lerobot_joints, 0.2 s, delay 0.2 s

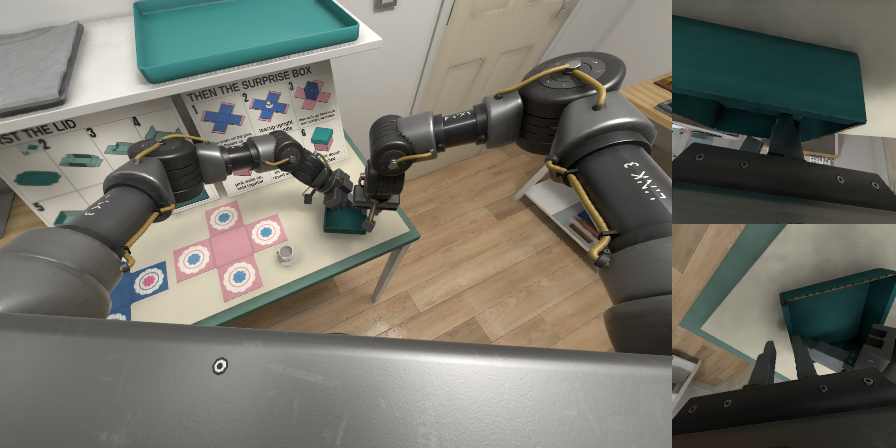R joints 91 8 -115 100 -65 -19 1, 519 -70 55, 27 1 -96, 1 100 1, 24. L joints 69 15 -94 71 -40 14 49, 555 -40 23, -5 -71 -70, 100 -7 0, 0. Torso joints 754. Base. Head 3 59. Camera 114 5 635, 52 3 -85, 6 -100 0
{"right_j1.pos": 90.5, "right_j2.pos": 7.8, "right_j3.pos": -114.7, "right_j4.pos": 99.6, "right_j5.pos": -65.4, "right_j6.pos": -18.8, "right_j7.pos": 1.2, "right_grip.pos": 22, "left_j1.pos": 68.6, "left_j2.pos": 14.8, "left_j3.pos": -94.1, "left_j4.pos": 70.6, "left_j5.pos": -39.6, "left_j6.pos": 13.9, "left_j7.pos": 49.4, "left_grip.pos": 0, "t1.pos": 754.3, "forward.pos": 0.0, "left.pos": 0.0, "turn_left.pos": 0.0, "pan.pos": 3.4, "tilt.pos": 58.7}

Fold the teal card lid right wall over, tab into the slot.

{"right_j1.pos": 89.8, "right_j2.pos": 7.4, "right_j3.pos": -115.3, "right_j4.pos": 98.4, "right_j5.pos": -65.2, "right_j6.pos": -18.8, "right_j7.pos": 0.6, "right_grip.pos": 22, "left_j1.pos": 69.7, "left_j2.pos": 17.9, "left_j3.pos": -93.1, "left_j4.pos": 75.0, "left_j5.pos": -41.2, "left_j6.pos": 13.3, "left_j7.pos": 50.7, "left_grip.pos": 0, "t1.pos": 753.4, "forward.pos": 0.0, "left.pos": 0.0, "turn_left.pos": 0.0, "pan.pos": 3.3, "tilt.pos": 58.7}
